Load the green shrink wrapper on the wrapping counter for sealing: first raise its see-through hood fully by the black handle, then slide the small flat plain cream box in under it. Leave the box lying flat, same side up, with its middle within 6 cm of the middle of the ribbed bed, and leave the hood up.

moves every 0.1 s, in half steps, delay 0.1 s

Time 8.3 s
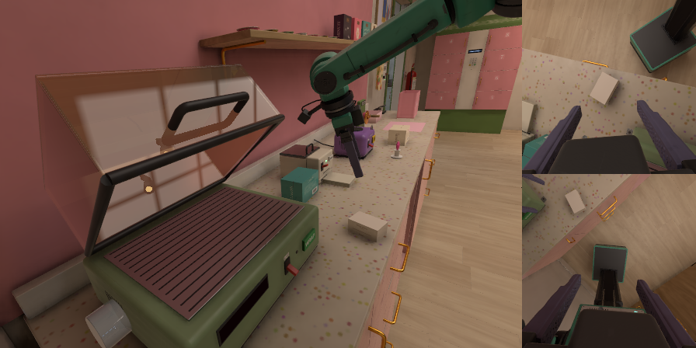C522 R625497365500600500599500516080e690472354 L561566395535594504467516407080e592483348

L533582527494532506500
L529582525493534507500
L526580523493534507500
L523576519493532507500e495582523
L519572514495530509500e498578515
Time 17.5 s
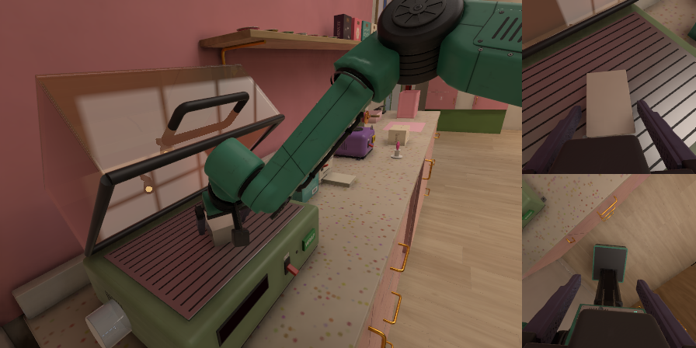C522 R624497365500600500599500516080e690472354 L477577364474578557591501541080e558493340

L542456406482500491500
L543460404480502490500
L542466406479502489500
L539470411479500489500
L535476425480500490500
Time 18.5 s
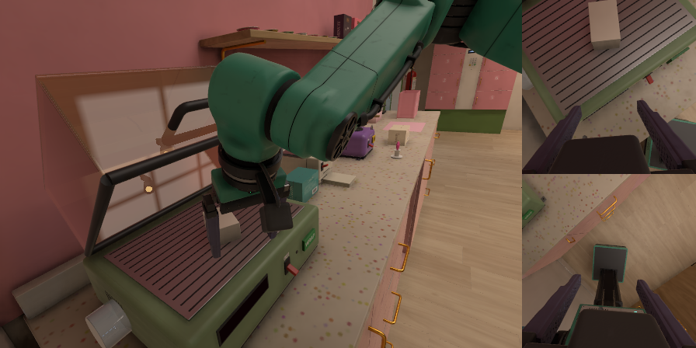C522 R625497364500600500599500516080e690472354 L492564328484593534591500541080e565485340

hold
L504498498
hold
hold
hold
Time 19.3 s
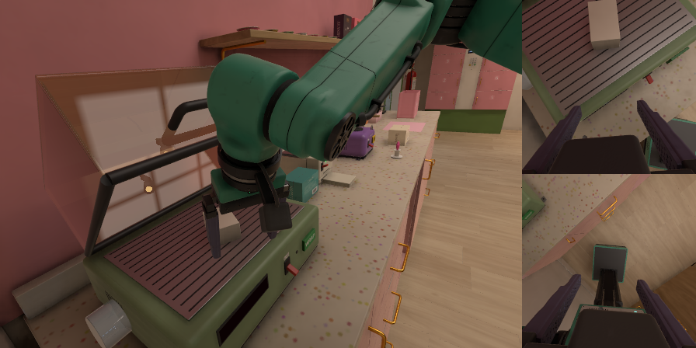C522 R625497365500600500599500516080e690472354 L492564328485593534591500541080e565485340

hold
hold
hold
hold
hold
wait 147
done
